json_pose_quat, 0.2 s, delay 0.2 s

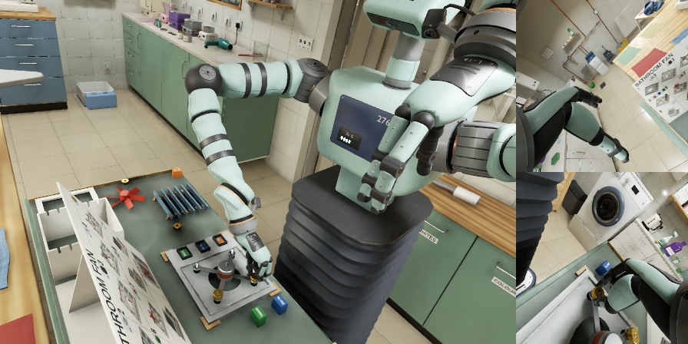R 370 -6 903, 0 -1 -100, -2 100 -1, 4, tips 5 29 103, 15 53 104, 5 38 52. L 511 268 1368, 0 0 -100, -100 0 0, 81, tips 13 10 103, 18 -89 104, 3 -90 105. Base. Camera 797 367 1512, -62 -60 -51, -75 65 14
{"right": {"position": [0.370, -0.006, 0.903], "rotation": [0.001, -0.008, 1.000, -0.003], "gripper": 0.004, "thumb": [0.005, 0.029, 0.103], "index": [0.015, 0.053, 0.104], "middle": [0.005, 0.038, 0.052]}, "left": {"position": [0.511, 0.268, 1.368], "rotation": [0.001, -0.707, 0.707, -0.001], "gripper": 0.081, "thumb": [0.013, 0.010, 0.103], "index": [0.018, -0.089, 0.104], "middle": [0.003, -0.090, 0.105]}, "base": [0.000, 0.000, 0.000]}

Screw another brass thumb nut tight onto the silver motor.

{"right": {"position": [0.372, -0.007, 0.902], "rotation": [0.002, 0.062, 0.998, -0.004], "gripper": 0.000, "thumb": [0.027, 0.069, 0.076], "index": [0.020, 0.020, 0.084], "middle": [0.006, 0.038, 0.052]}, "left": {"rotation": [0.000, -0.707, 0.707, 0.000]}}
